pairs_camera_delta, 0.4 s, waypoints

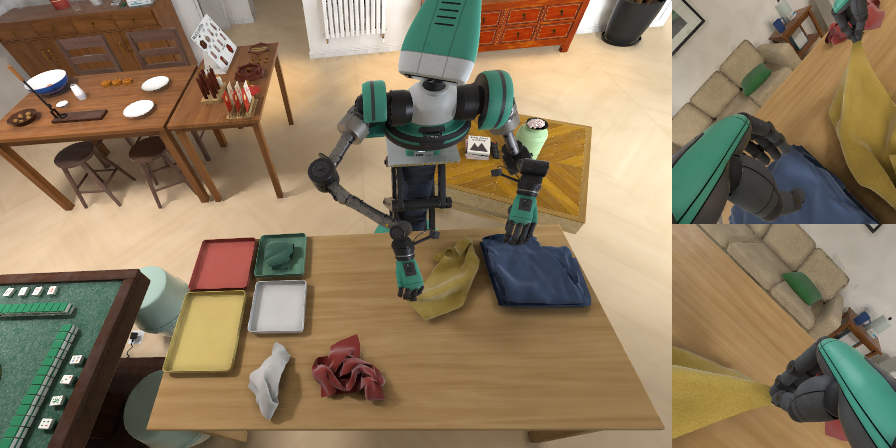R 250 226 1049, 11 70 71, 15 69 -71, 0, tips 16 43 124, 22 47 124, 4 52 127, -13 47 122, -28 49 110. L 566 32 1067, 5 71 70, 36 -67 65, 44, tips 15 -17 124, 21 -77 125, 4 -76 125, -13 -77 121, -28 -78 109. Base. Camera 1108, -9 -61 -79

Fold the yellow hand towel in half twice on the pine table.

R: position x=-41 y=-4 z=-5 rotation rx=+1.7 ry=-0.3 rz=+0.0 thumb thumb_x=+2 thumb_y=+22 thumb_z=-10 index index_x=-2 index_y=-9 index_z=-5 middle middle_x=+1 middle_y=-10 middle_z=-4 ring ring_x=+0 ring_y=+1 ring_z=+0 little little_x=+0 little_y=+0 little_z=+0 | L: position x=+1 y=+1 z=+0 rotation rx=-0.1 ry=+0.3 rz=+0.0 grip=-1 thumb thumb_x=+0 thumb_y=+0 thumb_z=+0 index index_x=-1 index_y=+0 index_z=+0 middle middle_x=+0 middle_y=+0 middle_z=+0 little little_x=+0 little_y=+0 little_z=+0 | base forward=+0 left=+0 turn_left=+0.0
